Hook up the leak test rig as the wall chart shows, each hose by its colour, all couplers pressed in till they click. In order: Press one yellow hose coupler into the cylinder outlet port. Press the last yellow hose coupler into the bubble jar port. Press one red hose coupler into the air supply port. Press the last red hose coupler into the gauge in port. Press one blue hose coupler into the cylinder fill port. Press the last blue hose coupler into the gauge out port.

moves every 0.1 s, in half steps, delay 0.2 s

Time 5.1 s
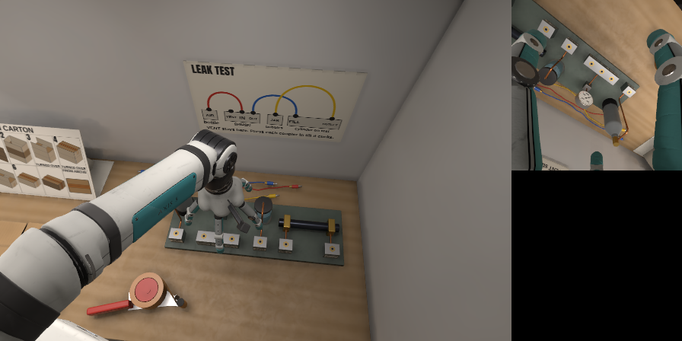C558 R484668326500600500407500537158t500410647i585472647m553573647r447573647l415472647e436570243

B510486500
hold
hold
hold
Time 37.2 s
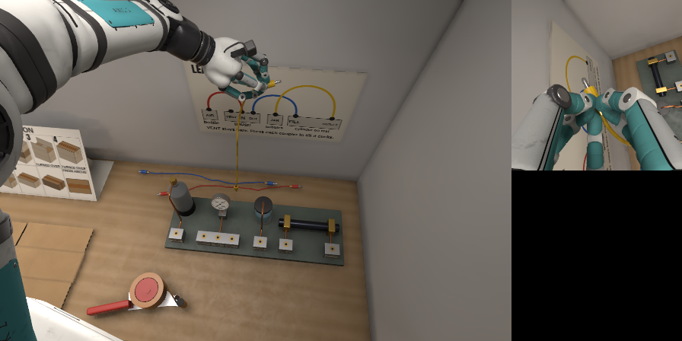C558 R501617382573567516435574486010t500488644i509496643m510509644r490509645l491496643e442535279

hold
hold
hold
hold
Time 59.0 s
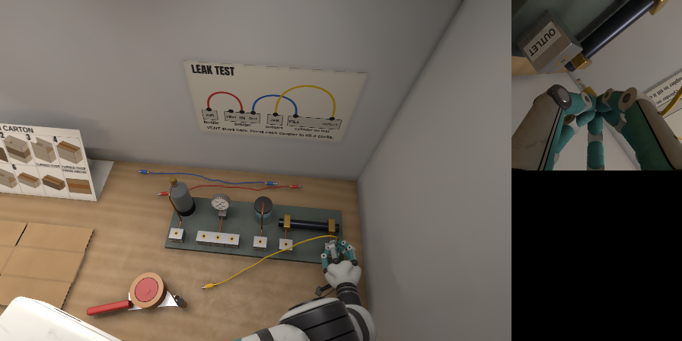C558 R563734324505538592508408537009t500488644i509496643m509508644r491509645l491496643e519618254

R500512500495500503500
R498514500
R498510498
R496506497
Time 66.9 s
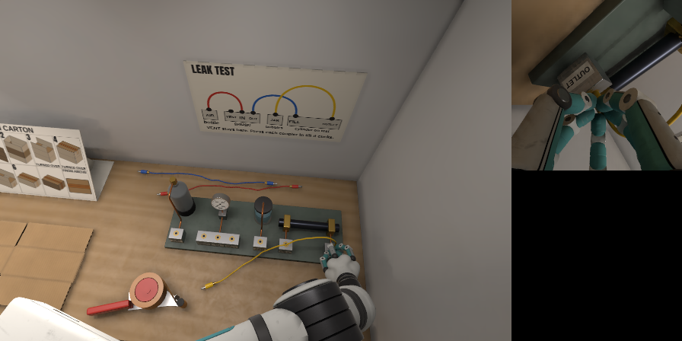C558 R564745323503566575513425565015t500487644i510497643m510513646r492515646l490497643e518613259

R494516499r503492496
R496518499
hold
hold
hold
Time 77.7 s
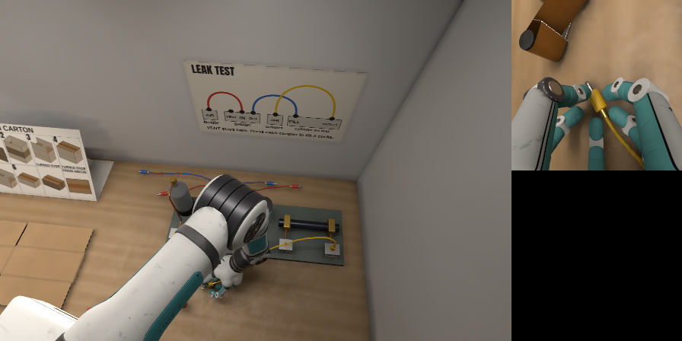C558 R461761301441578478573563528029t500477647i523493647m513518646r486518646l478493647e487612300

Rt500508496i489503495m493492495r507492495
R498498498
Rt500502499
Rr505497498
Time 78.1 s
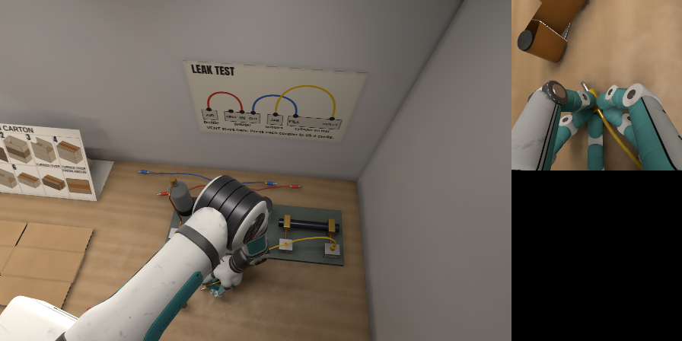C558 R461762301441578478573563528014t500485643i512496642m510510643r490511643l489496642e487613300

Ri499501500
Rt500501500m495497498
Rl502501500
Ri498501499l502501499
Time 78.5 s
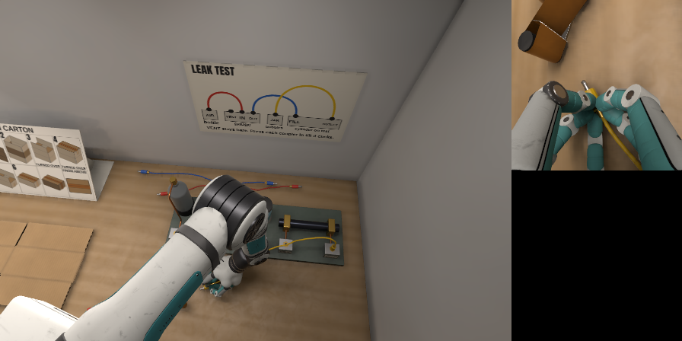C558 R460762301441578478573563528013t500486642i511496642m510510643r490510643l489496641e487613300

Rt500502500
Rr505497497l502501499
Rm494497497l502501499
Rt500499501i501500501m496499499r503499499l499500501
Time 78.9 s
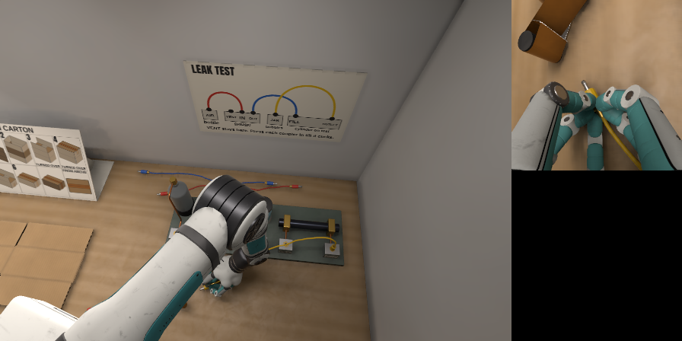C558 R460762301441578478573563528012t500486643i511496642m510510643r490510643l490496642e487613300

Rt500501500i498501500m495497498r505497498l502501500
Rt500502499i497501499m494496497r506496497l503501499
Rt500503499i496502498l504502498
Rt500503499m494495497r506495497
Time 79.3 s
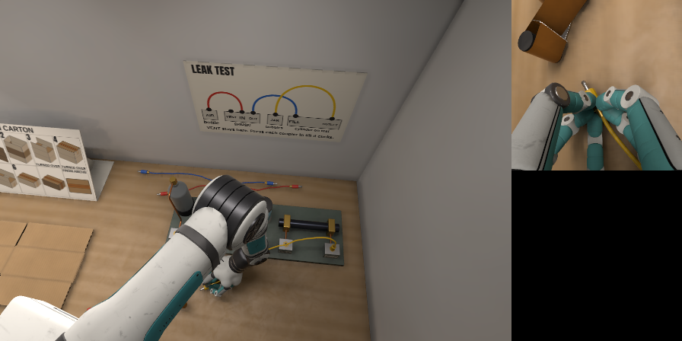C558 R460762301441578478573563528012t500486644i511496642m510510644r490510644l490496642e487613300

hold
Rt500503499r506495497
Ri496502498m493495496l504502498
Rr507495496
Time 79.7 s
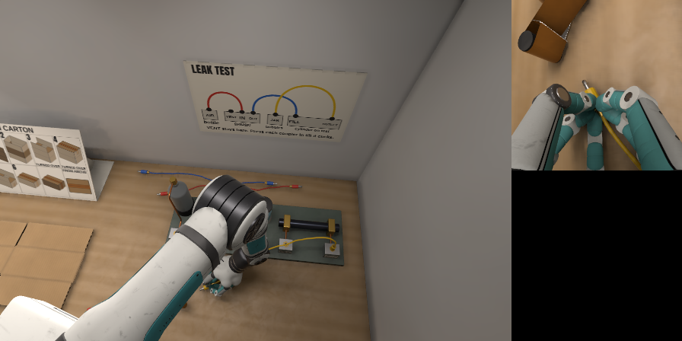C558 R460762301441578478573563528011t500487644i510496642m510509644r490509644l490496642e487613300

hold
Rt500503498l504502498
hold
hold
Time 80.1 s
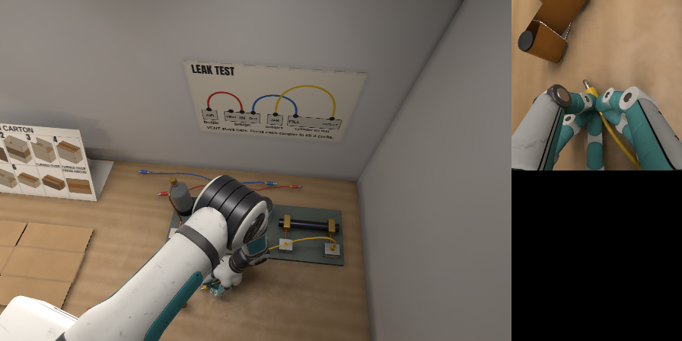C558 R460762301441578478573563528010t500488644i509496642m510509644r490509644l491497642e487613300

Rt500503499
hold
hold
Rl504502498
Rt500504498i496502498
hold
Rm492494496r507494496l505502498
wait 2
Ri495502498m492494495l505502497
Rt500504498
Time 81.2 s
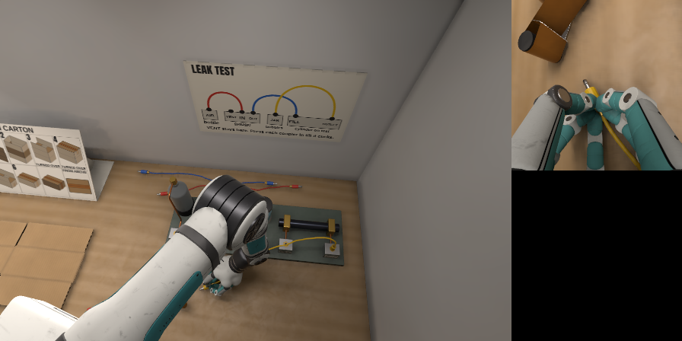C558 R460762301441578478573563528010t500488644i509497642m510509645r490509645l491497643e487613300

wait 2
R500494498r508494495
R502490498
R502486498
R500482498l505502497
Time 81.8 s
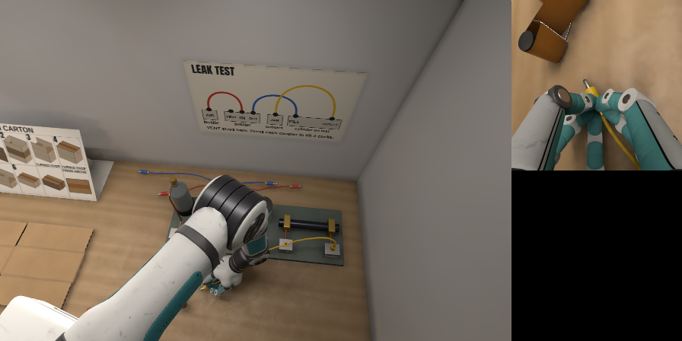C558 R460761301441578478573563528010t500488644i509497643m510509645r490509645l491497643e487612300

R500478500
R502478500
R500484498
hold
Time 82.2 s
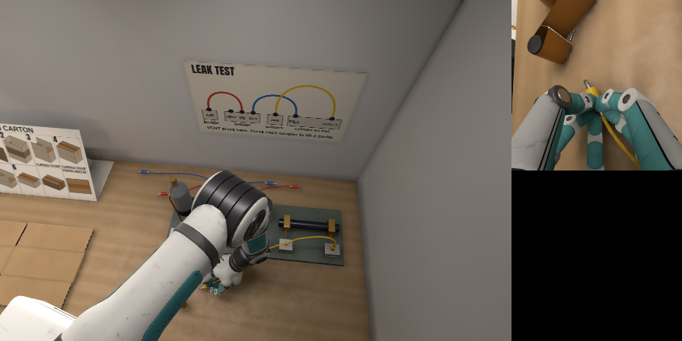C558 R461757301441578478573563528010t500488644i509497643m510509645r490509645l491497643e487608300

hold
hold
R503488496
R509476498502500498500
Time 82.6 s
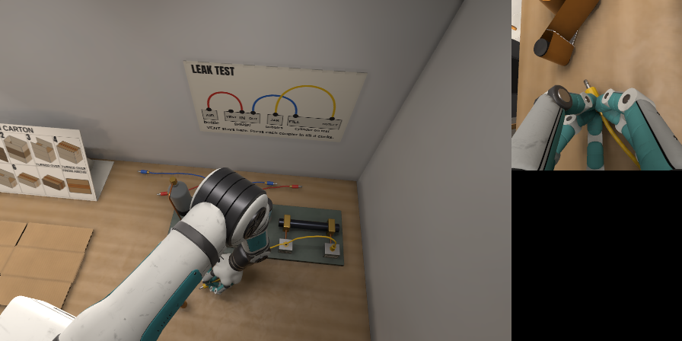C558 R461756301441578478573563528010t500488644i509497643m510509645r490509645l491497643e487607300

R515460499503500494500
R520450502504498491500
R524446505507496487500
R525448507509494485500
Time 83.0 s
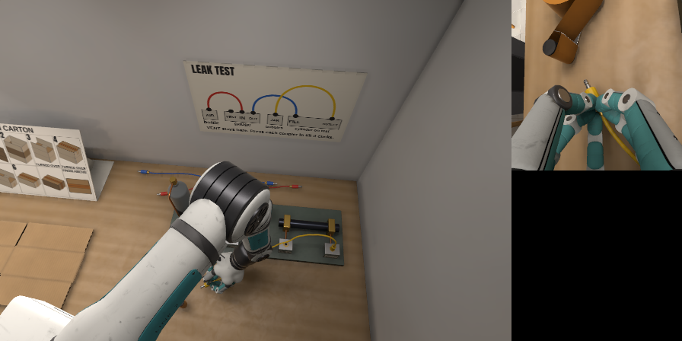C558 R463750301443580479574560529010t500488644i509497643m510509645r490509645l491497643e488602300

R527452509510492482500
R526454511511490478500
R526458513513488476500
R526464513515488476500
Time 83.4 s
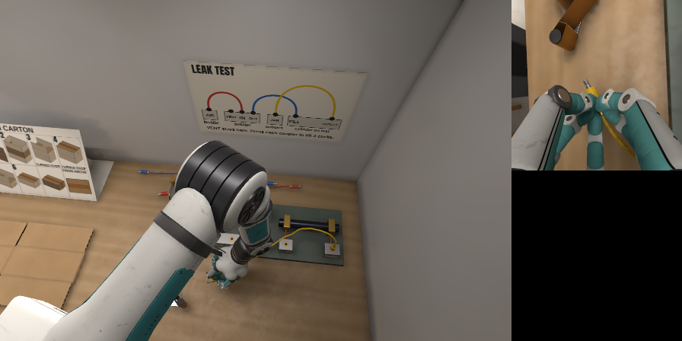C558 R469740303455587482580548536010t500488644i509497643m510509645r490509645l491497643e486587298

R524470513515486476500
R522474512513486476500
R522476512515486476500
R522478512515486474500
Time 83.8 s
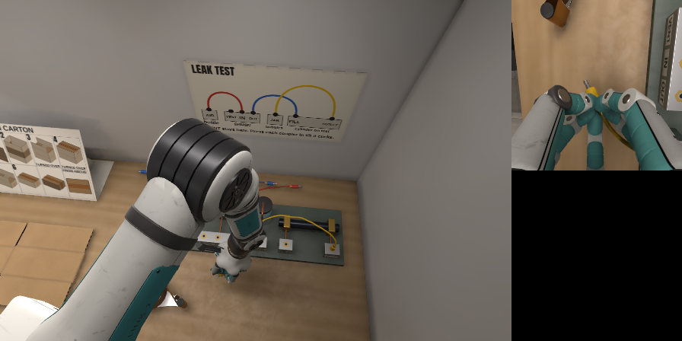C558 R475733307473596488582529548010t500488644i509497643m510509645r490509645l491497643e481574297

R520480512515486474500
R516482513517486477500
R516486511516488479500
R519488508514488480500
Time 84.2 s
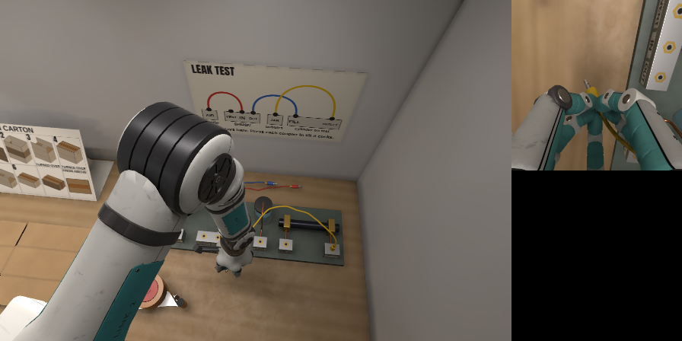C558 R481728311494600499580506560010t500488644i509497643m510509645r490509645l491497643e476565296

R518490510514488482500
R518490512516488481500
R518492514520488480500
R520492514521488478500
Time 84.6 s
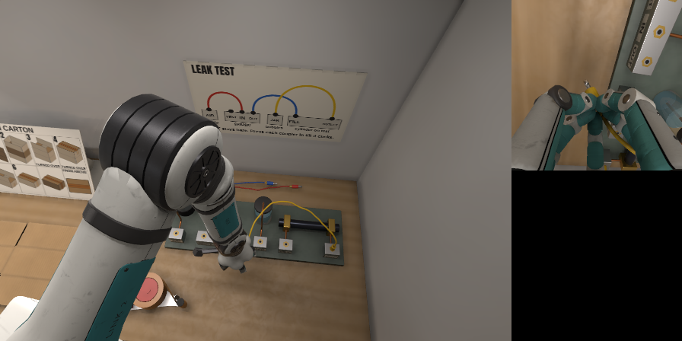C558 R485726314508599510573488567010t500488644i509497643m510509645r490509645l491497643e473563295

R519494516521488478500
R521496518522488480500
R523500519522488480500
R526504521522488480500
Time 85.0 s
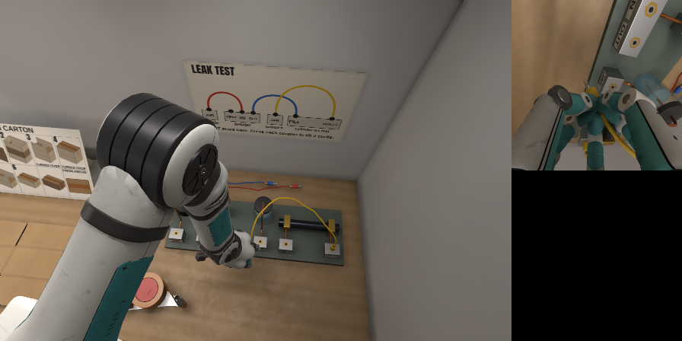C558 R489725318521595524565468570010t500488644i509497643m510509645r491509645l491497643e473563296

R530506526524490480500
R529510528524492480500
R527516530524492480500
R522526531524492482500
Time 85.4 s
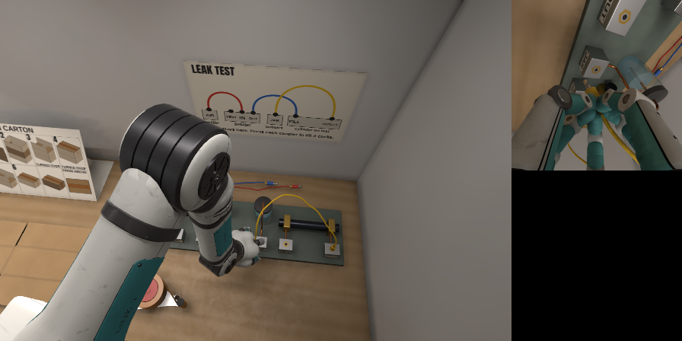C558 R496726324531585541553448567010t500488644i509497643m510509645r491509645l491497643e476569298

R515532527521494488500
R507530518513496494500
R503520507507498497500
R500508500
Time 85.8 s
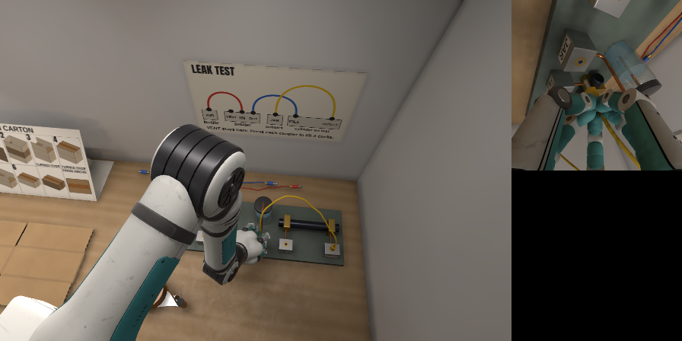C558 R500732331538574556543433560010t500488644i509497643m510509645r491509645l491497643e480584302

hold
hold
hold
R500504498
R500508498
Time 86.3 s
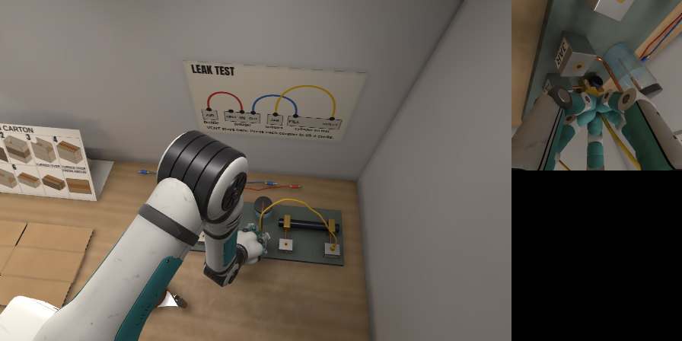C558 R500734332538573557542432560010t500488644i509497643m510509645r491509645l491497643e480586302

R500512498
R500516500
R500516500
R500514498
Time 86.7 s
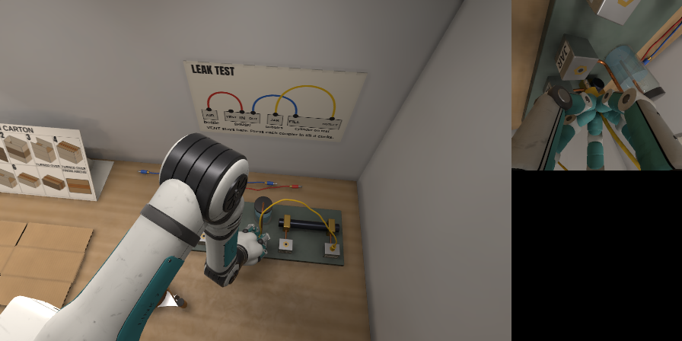C558 R500736332538573557542432560010t500488644i509497643m510509645r491509645l491497643e480588302

R499512496
R500510498
R502508498
R500508498
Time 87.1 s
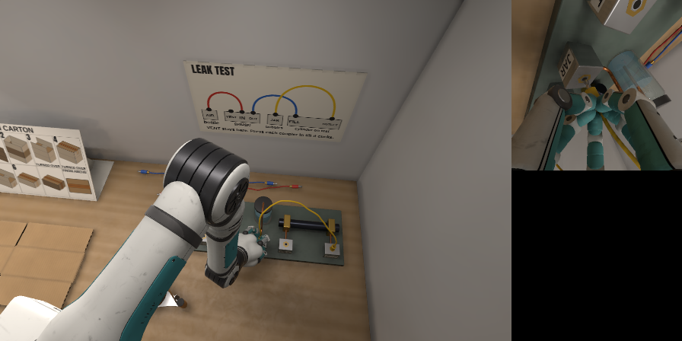C558 R500740332538573557542432560010t500488644i509497643m510509645r491509645l491497643e480592303

R500508498
R500508498
R501508496
R501510496
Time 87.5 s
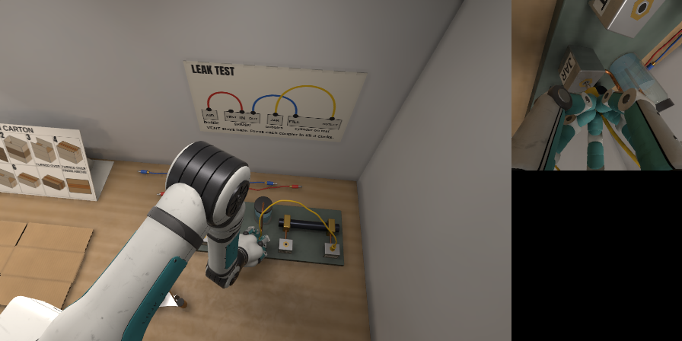C558 R500741332538573557542432559010t500488644i509497643m510509645r491509645l492497643e481594303

Rr507494495
Rt500501500i500499500m495498498r504498498l500499500
R498502498i500499500
hold
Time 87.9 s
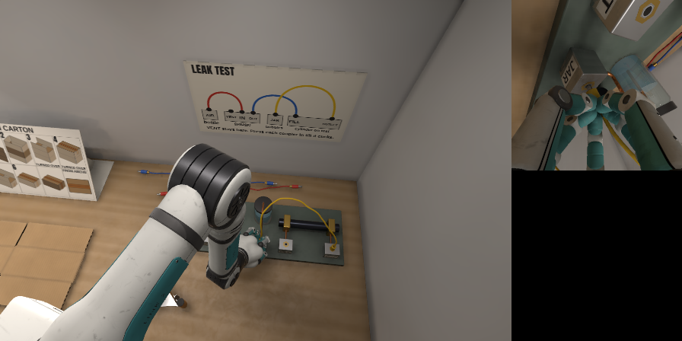C558 R500742332538573557542432559009t500488644i509498643m510509645r491509645l492498643e481595303

hold
R500504498t500497502i505498503m499504502r501504502l495498503
R499508496m499505502
R498510498i504498503r501504502l496498503
R500510500m498503501r502502501
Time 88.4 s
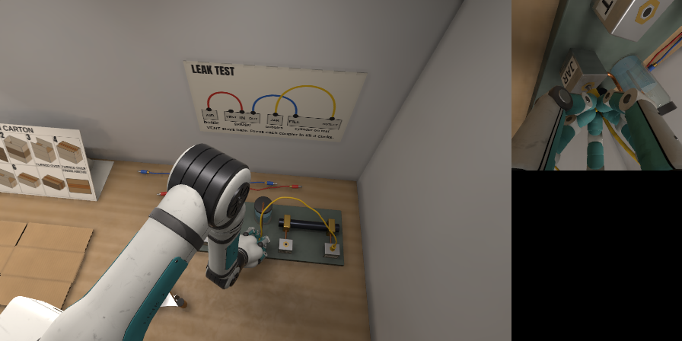C558 R500743332538573557542432559012t500486646i511497644m510510646r490511646l489497644e481596304

R502510500
R502512500m497501500
R502514500m497500500r503499500
R502516500
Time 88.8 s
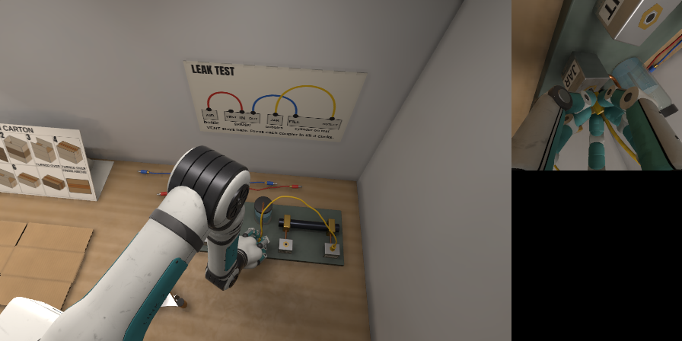C558 R500744332538573557542431559017t500485647i514495647m510514647r490514647l486496647e481597304

R502518500m496498500r504497500
Rm496497499r504496499
R504518503r505495498
Rm493495497r508494496
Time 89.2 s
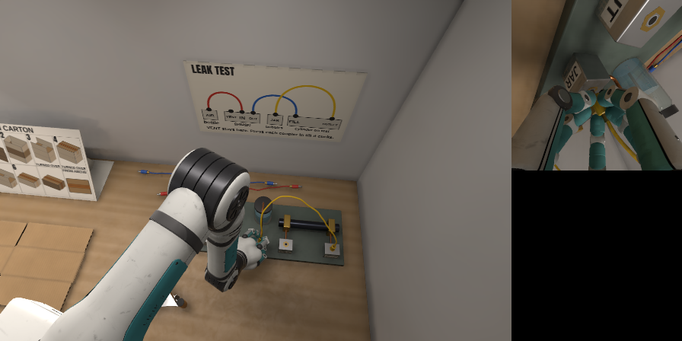C558 R500744331539572558542431559020t500485647i514495647m511516648r489516649l486496647e481598304

Rm492496497r509495496
Rm491496496r510496496
Rt500497500i501500500m491497496r510498496l498499500
R500498498t500493501i505499500m492501496r508501496l495498500
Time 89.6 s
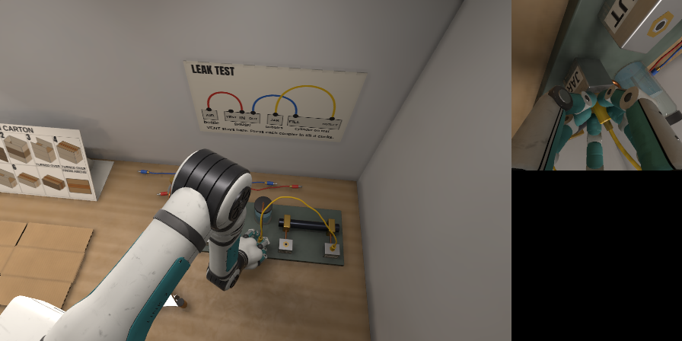C558 R500746332538573557542431559018t500486646i514495647m513514649r487513649l486496647e481599304

Rt500489500i508497500m495505496r506505495l492497500
R500496498496498501500t500485501i509497500m496508496r504509496l491497500
R501494496491494502500t500484501m497509497r504510496
R503492496485492503500t500485503m498507498r502508498
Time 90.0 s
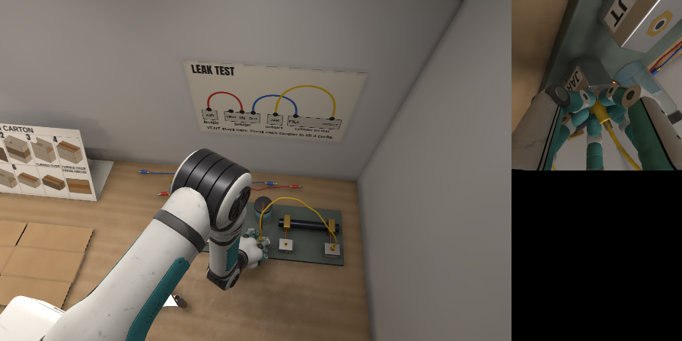C558 R500746332538573557542432560022t500482644i519494646m513515646r487515646l481494646e481598304

R502490498481492502500t500488503m501504499
R502488500481490504500t500490503m503501501r496500502
R504486501481490504500t500499502i501500500m504499503r495498503
R506486501481490504500t500506500m504498503
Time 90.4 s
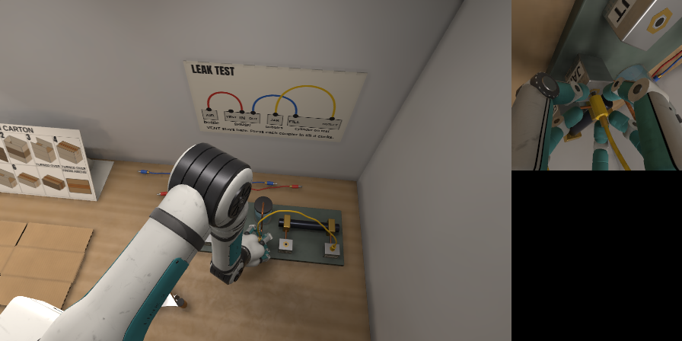C558 R500745332534579551540439568038t500470646i524492647m510523644r490524643l476492646e481593303

R504488501481488504500t500508500
R504488503481488504500t500506499r499499501
R504488501483488505500
R504490501483488505500
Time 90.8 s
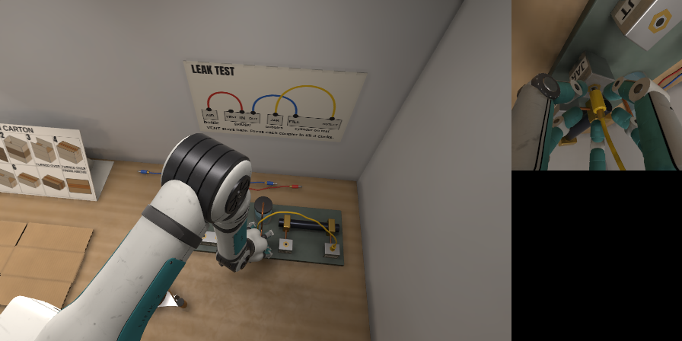C558 R501743332527587542536451579039t500471647i525492647m515522647r485522646l476492646e481586301

R504492501482488507500
R504492503482488507500
R504496503482488507500
R504496503482488507500
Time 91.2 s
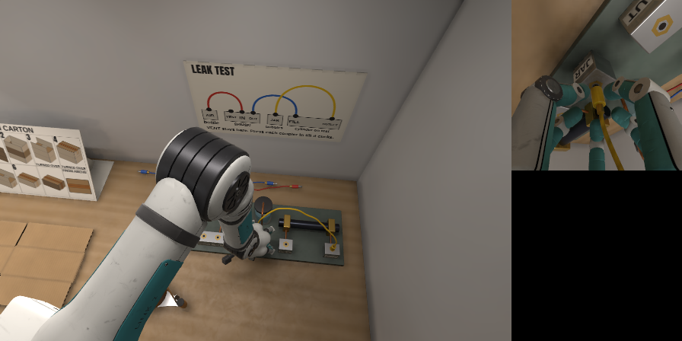C558 R501741332520593532530463588037t500474646i525492647m515522647r485521647l476492646e481582300

R504496503482486507500
R503496505484486507500
R504498503484488507500
R504498503484486507500
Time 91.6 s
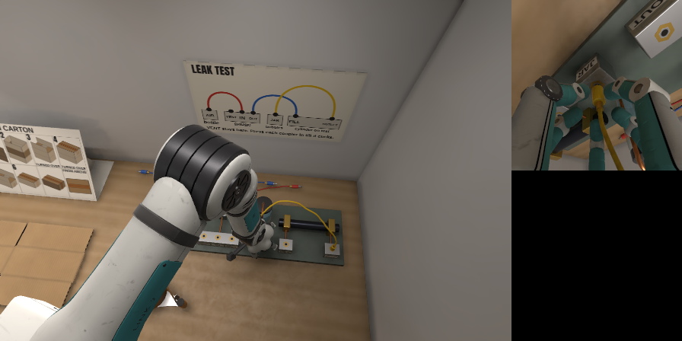C558 R502740333513597521523476595037t500474646i525492647m515522647r485521647l476492646e481580300

R501498504484486509500
R501498504484486509500
R502498502484486509500
R500498500488488508500
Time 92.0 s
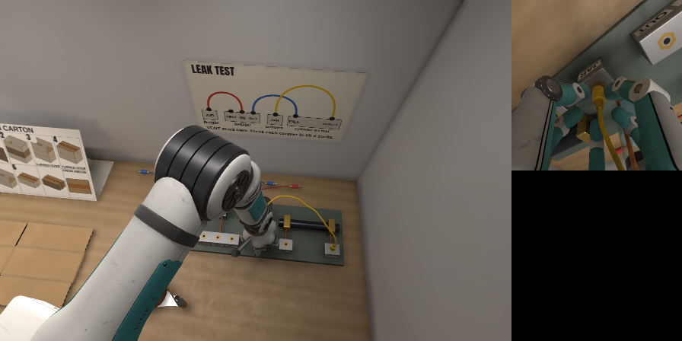C558 R502740334505600509513491599037t500474646i525492647m515522647r485521647l476492646e481582300

R500498500493492505500
R500498500495496503500
hold
hold
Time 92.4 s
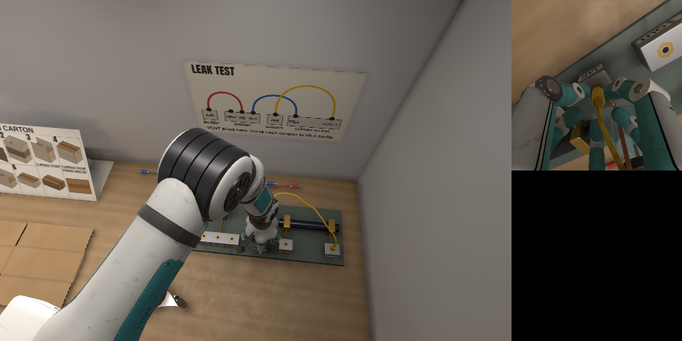C558 R502740334500600501505499600037t500474646i525492647m515522647r485521647l476492646e481583300

hold
R499498496t500503500i497501500m498497500r502497500l503501500
R499496494t500506497i491503496m495492496r506492496l508503496
R499496494t500501500i499500500m499499500r501498500l501500500
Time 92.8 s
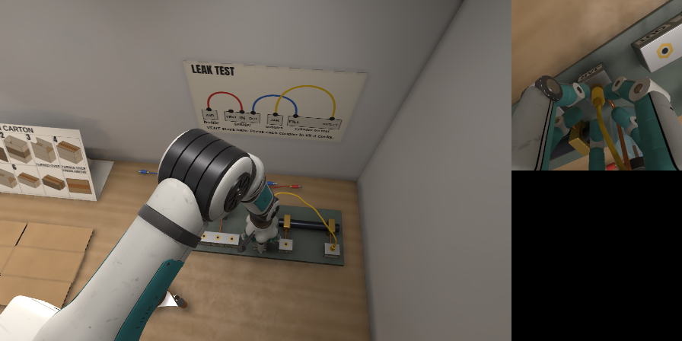C558 R502740334499600500505500600036t500474646i525492647m515521647r485521647l476492646e481583301

Rt500502500i498500500m499498500r501498500l502501500
Rt500501502i499500502m499499502r501498502l501500502
Rt500503501i497501501m498497501
Rt500504500i496501500m497496500r503496500l504501500
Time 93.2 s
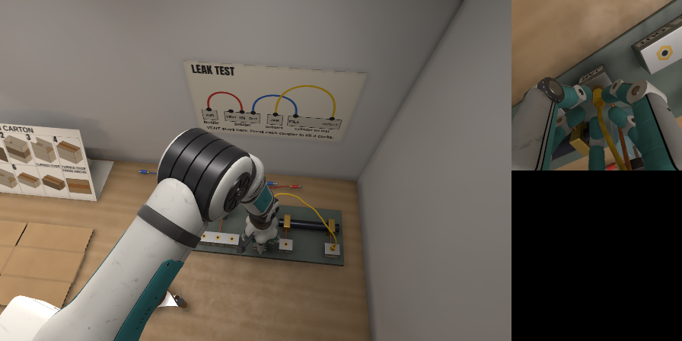C558 R502740334500600500505500600028t500477646i521493646m513518646r487517646l479493646e481583300

Rt500505500i495502500m497495500r504495500l505502500
Rt500505500i495502500m497495500r504495500
Rt500505500i495502500m497495500r503495500l504502500
Rt500505500i495502500m496495500r504495500l505502500
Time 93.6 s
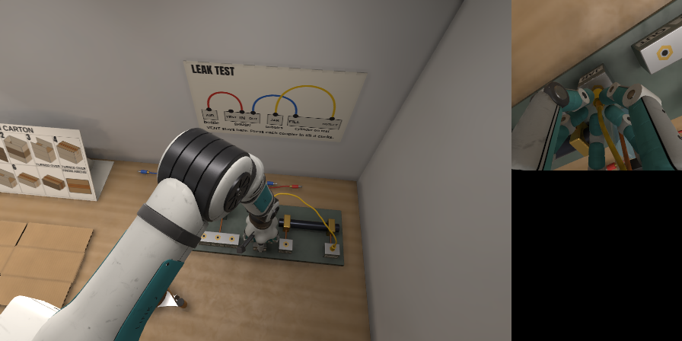C558 R502740334500600500505500600018t500482647i517495647m510514647r491513647l483495647e481583300

Rt500505500i495502500m496495499r504495499l505501500
Rt500505500i494502500m496495499r505494501l505501500
Rt500505500i494502499m495493501r505494501l506502499
Rt500501499i499500499m499498499r501498498l506502499
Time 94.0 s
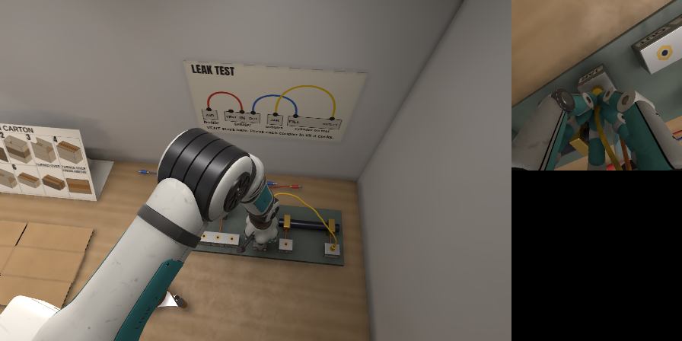C558 R502740334500600500505500600006t500488647i512496648m507509648r494508648l488496647e481583300

Rt500500499l508503501
Rt500509496i489504494m493490494r507490494l513504498
Rt500521488i473509481m482476482r517476483l524508481
Rt500529480i462513468m475466468r524466470l535511464
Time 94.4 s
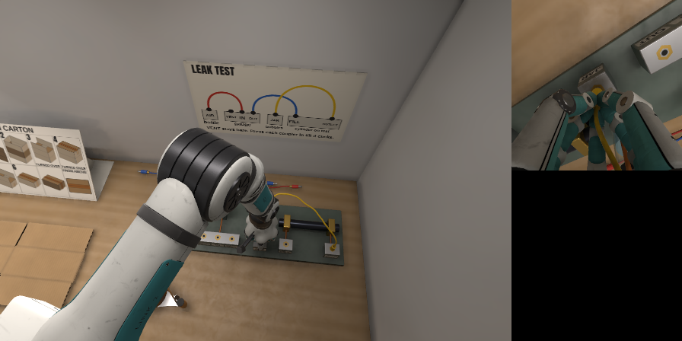C558 R502740334500600500505500600006t500487648i512496648m506508648r495508648l491497650e481583300

Rt500532474i458514459m472462457r528460457l539513454
Rl538512458
Rl538512460
R499502496
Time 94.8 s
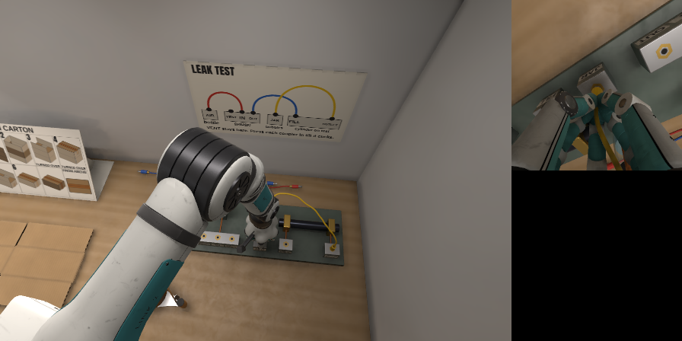C558 R502740334500600501505499600000t500490647i510497647m505506649r496505650l493498647e481583300

R499504496
R499508494
R499510494
R499512494
